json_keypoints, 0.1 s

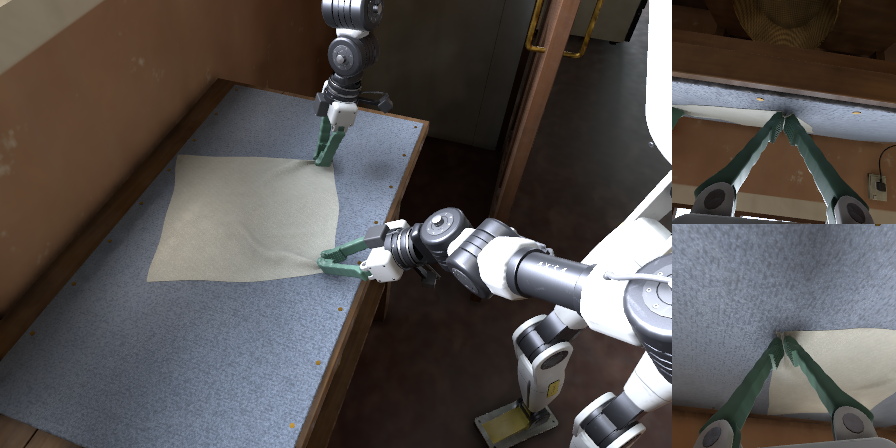R 390 -554 16, 25 -6 -97, 21 98 0, 1. L 499 -292 19, 54 -60 -59, 74 67 0, 1. Camera 747 264 780, -29 -61 -74, -90 43 0
{"right": {"points": [360.2, -547.7, 131.5, 388.0, -565.0, 15.6, 392.5, -544.0, 15.5]}, "left": {"points": [434.0, -219.9, 89.8, 507.1, -284.7, 19.4, 491.5, -298.9, 19.3]}}

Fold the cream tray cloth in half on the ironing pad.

{"right": {"points": [361.0, -548.3, 134.7, 389.1, -564.7, 18.8, 393.2, -545.1, 18.8]}, "left": {"points": [434.1, -220.3, 92.1, 506.7, -285.5, 21.4, 491.8, -298.8, 21.3]}}
